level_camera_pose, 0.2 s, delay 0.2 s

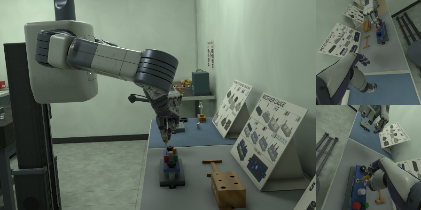R 13 339 1272, 3 100 1, 36 -2 93, 8, tips 15 35 124, 24 58 125, 6 57 125, -10 43 56, -22 42 51. L 46 312 1614, 0 100 0, -41 0 91, 68, tips 15 -5 124, 23 -88 125, 6 -88 125, -10 -40 65, -22 -39 59. Base. Camera 475, -1 16 99, 100 5 0
R503585568503600501536498593008t500500500i500500500m500500500r500500500l500500500 L512578653500600500459500591068t500500500i500500500m500500500r500500500l500500500 B500500500

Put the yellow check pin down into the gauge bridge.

R503586568503600501536498593000t501512497i499495498m500493497 Ll500500499
